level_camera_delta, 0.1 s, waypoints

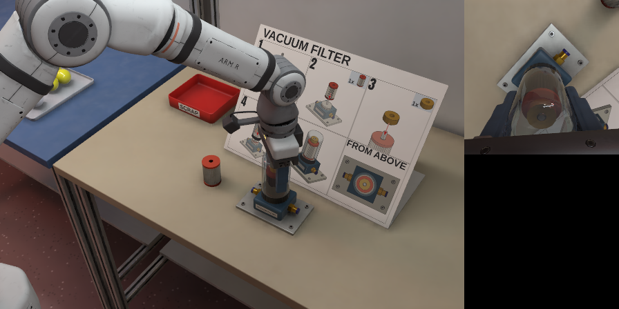R 66 702 715, 0 100 0, -22 0 97, 55. Base. Camera 799, -2 67 74, 100 3 0

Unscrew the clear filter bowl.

R500500500499419501490 B500500500
